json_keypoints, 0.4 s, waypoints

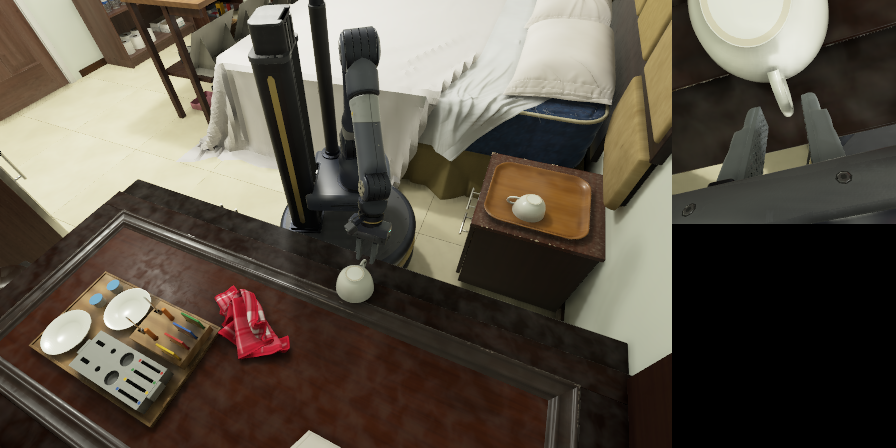R 109 -409 167, -10 -30 -95, -95 32 0, 30. Base. Camera 153 -998 996, -13 64 -75, 99 11 -8
{"arm": {"points": [120.4, -373.7, 281.2, 132.5, -417.2, 167.3, 85.0, -401.1, 167.1]}, "base": [0.0, 0.0, 0.000]}

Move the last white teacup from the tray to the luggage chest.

{"arm": {"points": [174.3, -322.4, 307.0, 193.0, -362.5, 192.7, 143.6, -354.0, 192.6]}, "base": [-0.1, -0.1, 0.000]}
